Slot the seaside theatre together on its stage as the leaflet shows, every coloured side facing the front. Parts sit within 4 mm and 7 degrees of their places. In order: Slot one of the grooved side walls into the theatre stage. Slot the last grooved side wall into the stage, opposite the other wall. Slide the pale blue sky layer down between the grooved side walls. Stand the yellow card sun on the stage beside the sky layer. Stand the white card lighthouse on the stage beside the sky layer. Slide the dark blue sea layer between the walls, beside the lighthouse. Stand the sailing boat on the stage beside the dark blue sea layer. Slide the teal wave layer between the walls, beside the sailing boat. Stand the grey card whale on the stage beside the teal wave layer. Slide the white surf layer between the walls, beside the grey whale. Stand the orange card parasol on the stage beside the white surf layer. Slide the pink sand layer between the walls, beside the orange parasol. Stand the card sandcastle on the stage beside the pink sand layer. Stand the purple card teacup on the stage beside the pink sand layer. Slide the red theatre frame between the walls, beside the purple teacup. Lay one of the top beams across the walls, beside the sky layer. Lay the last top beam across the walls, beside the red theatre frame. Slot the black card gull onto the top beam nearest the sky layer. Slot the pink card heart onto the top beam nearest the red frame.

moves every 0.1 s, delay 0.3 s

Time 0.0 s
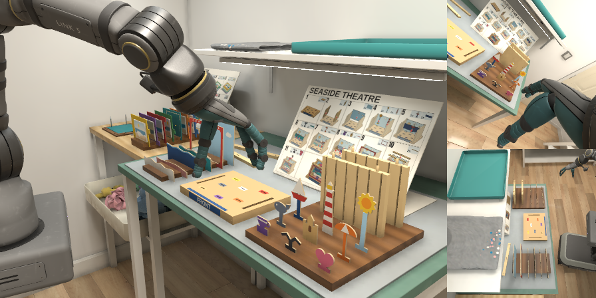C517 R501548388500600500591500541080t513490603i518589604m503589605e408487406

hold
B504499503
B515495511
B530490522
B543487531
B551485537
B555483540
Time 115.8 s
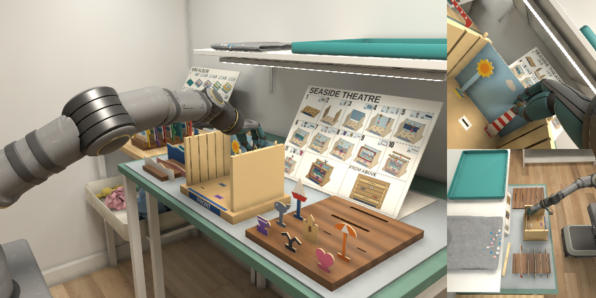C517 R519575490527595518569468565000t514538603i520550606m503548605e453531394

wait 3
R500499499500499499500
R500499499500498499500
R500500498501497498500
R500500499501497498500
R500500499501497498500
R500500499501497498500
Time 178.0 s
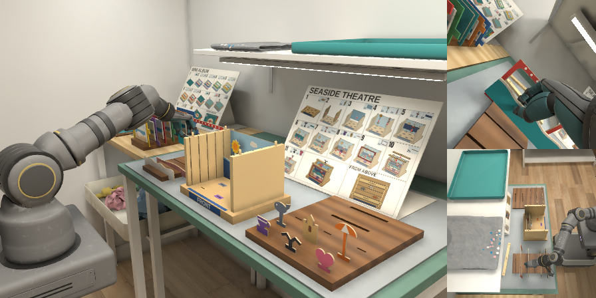C517 R466586571519597514579477557000t513537603i518548605m503548605e446540469

R508446473e508473476
R513446465498500499500e511472469
R518451458e513473462
R523458452498500499500e513473457
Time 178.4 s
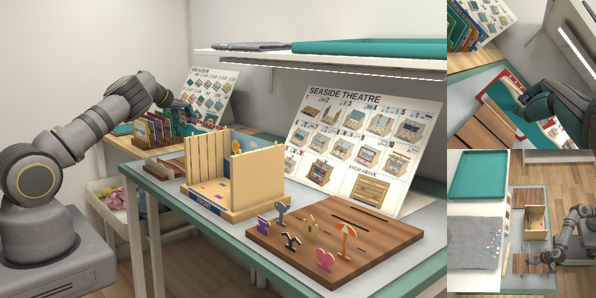C517 R467573567520597513579476557000t513537603i518548605m503548605e446534466

R527466448e514476452
R531473446498500500500e513480449
R533480444497500499500e511484447
R535487443e509489447
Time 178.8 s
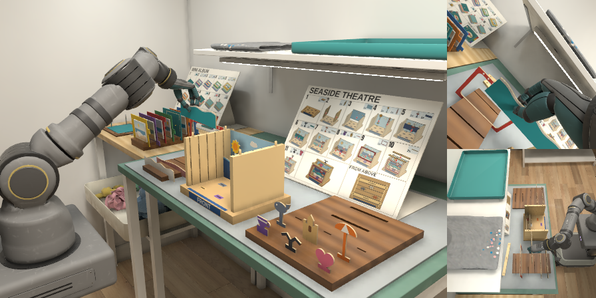C517 R473556552521597512578476558000t513537603i518548605m503548606e450525453

R536493442497500499500e508494446
R537499442e506498447
R536504444497500499500e505502449
R534509446497500499500e503505453
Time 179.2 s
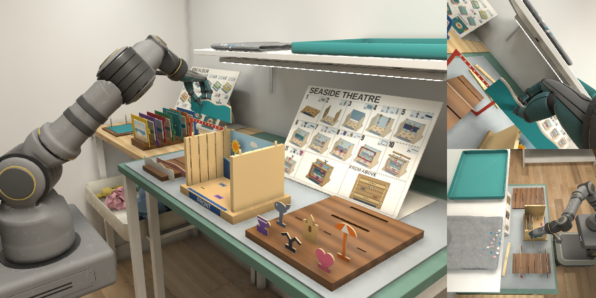C517 R484550533522597509578477558000t513537603i518548605m503548606e454518435

R529512453497500499500e502506459
R524514460498500499500e500507466
R517515471498500499500e500506476
R512516480
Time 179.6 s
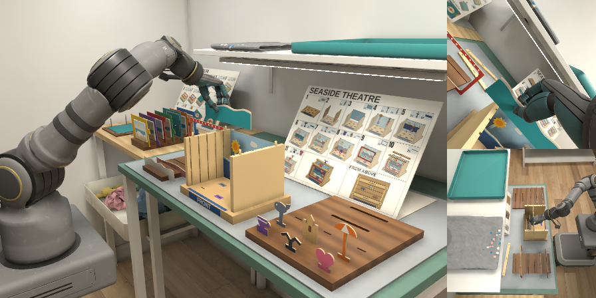C517 R496551513523597507577477559000t513537603i518548605m503548606e456519417

R506515489
R503514495
R501510499
hold
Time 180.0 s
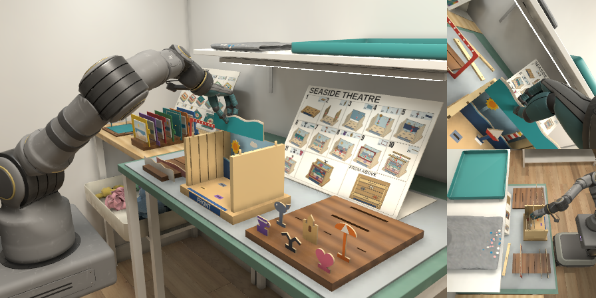C517 R502557503525597505577477560000t513537603i518548605m503548606e456521407

hold
hold
hold
hold
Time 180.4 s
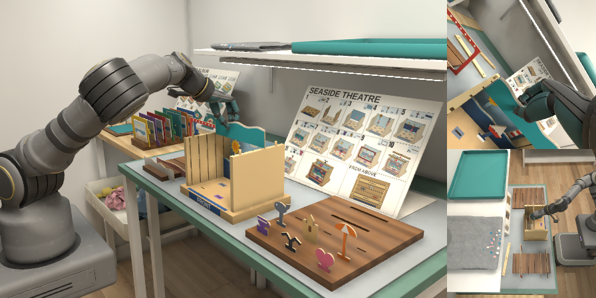C517 R502560503524597505577478560000t513537603i518548605m503548606e456522406

hold
R500500500498501499500
R499500501496501498500
R498500503
R497500504
R497500503
R497500501
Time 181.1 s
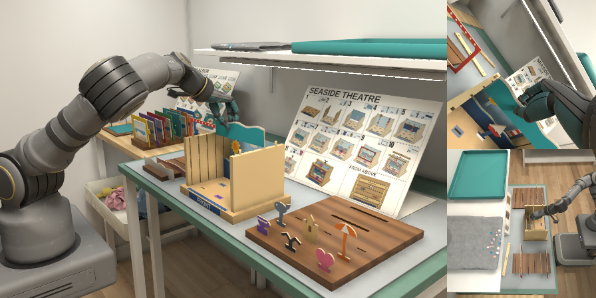C517 R502560503526597502577478560000t513537603i518548605m503548606e456521407

hold
R498500499
R498500499
R498500499
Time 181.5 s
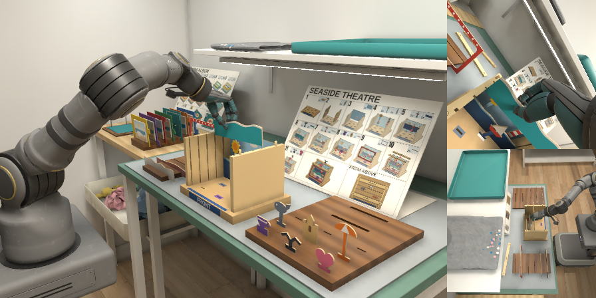C517 R501560504526597501577479560000t513537603i518548605m503548606e456520408

R499500501
R499500503
R500500504
R500501503502499501500
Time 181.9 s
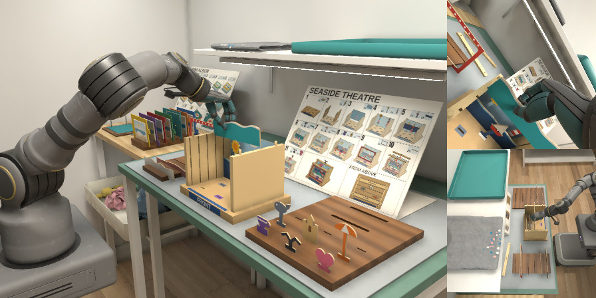C517 R500560504526597501577478560000t513537603i518548605m503548605e455520408

R501502501503499502500
R502504499505499503500
R504503497504499503500
R504502496
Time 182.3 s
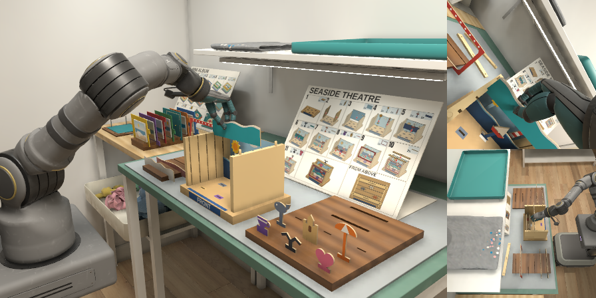C517 R500561505526597502577478560000t513537603i518548605m503548606e456520409

R503501496
R501500497500501500500
hold
R500499499500502500500
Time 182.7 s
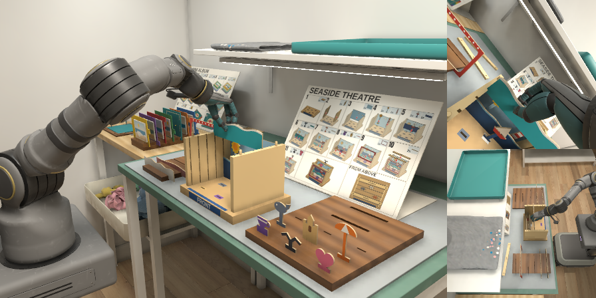C517 R501562504523597506577478560000t513537603i518548605m503548606e456522406

R500500500e502502501
R500501500
R500503500
R500504500
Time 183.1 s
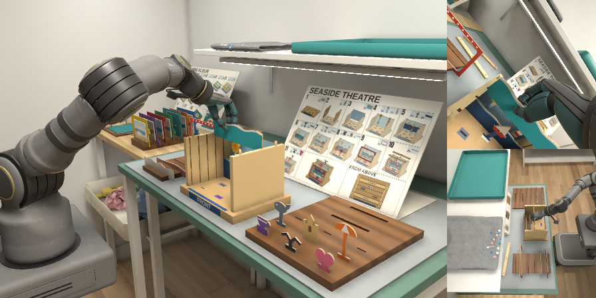C517 R501562504523597506578478559000t513537603i518548605m503548606e456521406

hold
hold
R501500500
hold
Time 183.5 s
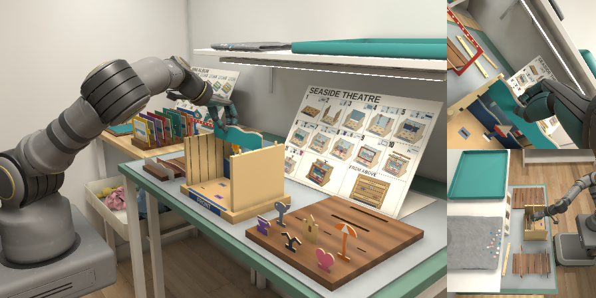C517 R501563504523597506578478559000t513537603i518548605m503548606e457522406

hold
R500508500500499499500
R500518500501500497500
R500530499504500493500
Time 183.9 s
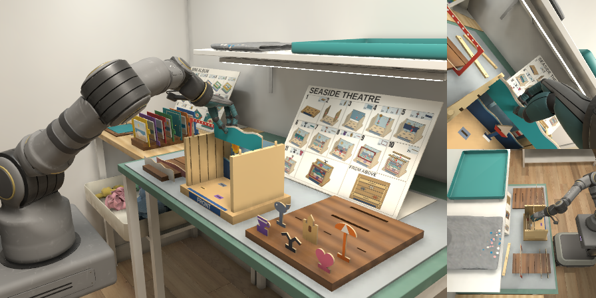C517 R501563504523597506578478559000t513537603i518548605m503548606e457522406

R499537499507500490500e504508494
R499543499507500491500e508514495
R499546500505499494500
R499544500
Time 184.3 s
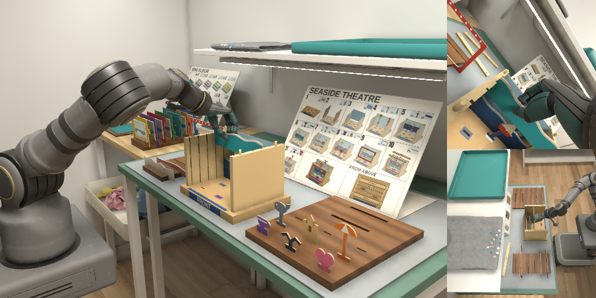C517 R501570504528596508577473558000t513537603i518547605m503548606e457523405

R500540500
R500532500
R500526500
R500517500
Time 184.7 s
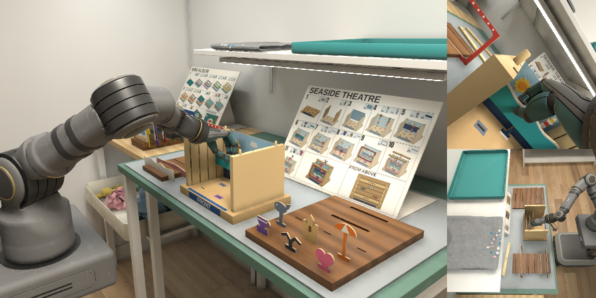C517 R501585504535593514574464557000t513537603i518547605m503548606e460528405

R500511500
R501506500
R501504500
hold
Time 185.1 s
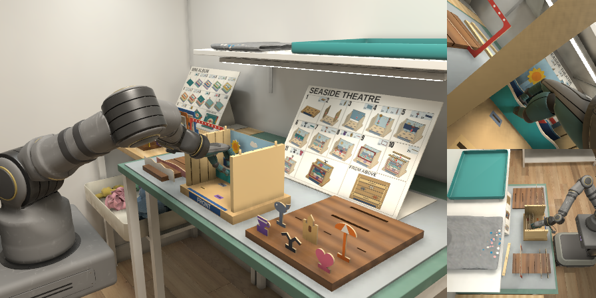C517 R501594504535593514574464557000t513537603i518547605m503548606e463532406

hold
Rt498492501i500503500m500501500
Rt497485501i500505500m500502500
Rt497482501i500506500m500503500
Rt498488501i500503500m500502500
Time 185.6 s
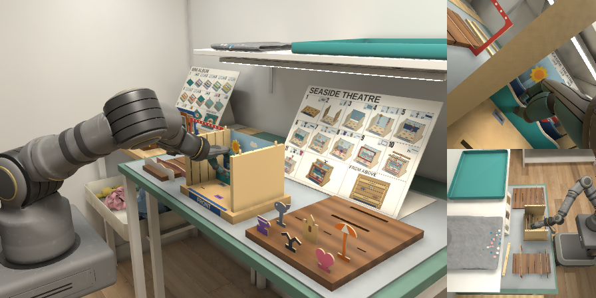C517 R501595504535593514574464557000t513537603i518547605m503548606e464533406

Rt500500501i500499500m500501500
Rt501506500m500499499
Rt501508500i500498500m500499500
hold
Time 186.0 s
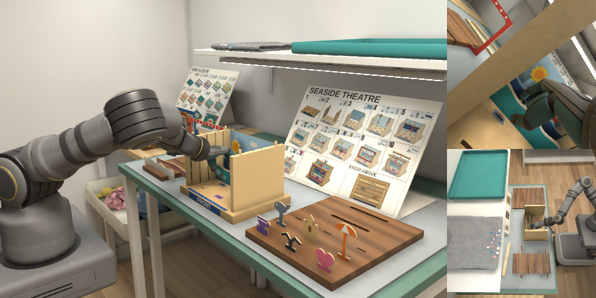C517 R501595504535593514574464557017t510521604i518553605m503551606e464533407

Ri500499500
hold
hold
R499489499t502497500i500503500m500503499
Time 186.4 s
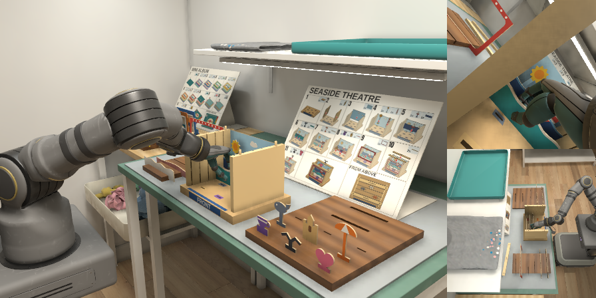C517 R501595504535593514574464557010t511528604i518551605m503550606e464533407

R498477498t502493500i500507500m500507499
R499464497m500507500
R501456495e486481489
R505449487
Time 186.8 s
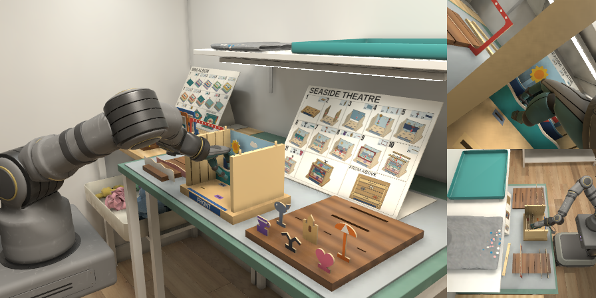C517 R501594504535593514574464557009t511528604i518550605m503550605e464533406

R509446478t500499500
R514449466
R519455458500500501500e474494462
R525464451500500502500e477503460
